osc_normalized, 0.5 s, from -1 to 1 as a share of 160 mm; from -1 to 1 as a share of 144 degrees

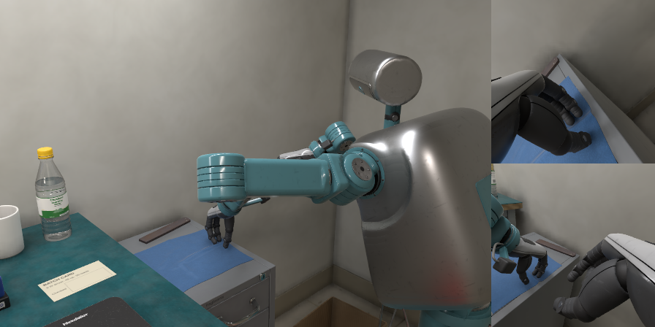R 462 161 157, -3 56 -83, 96 26 14, 17, tips 15 24 124, 15 69 125, 6 43 74. L 538 318 15, 0 0 -100, -100 3 0, 22, tips 15 -27 125, 21 -66 125, 4 -64 125. Camera -351 1026 631, 70 -64 -32, -67 -74 -1

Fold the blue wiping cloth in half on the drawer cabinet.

[0.000, 0.000, 0.000, 0.000, 0.000, 0.000, 0.66, 0.000, 0.000, 0.000, 0.000, 0.000, 0.000, 0.000, 0.000, 0.000, 0.000, 0.000, 0.006, 0.000, 0.000, 0.000, 0.89, -0.001, -0.029, -0.001, 0.000, 0.039, 0.000, 0.000, 0.049, 0.000]
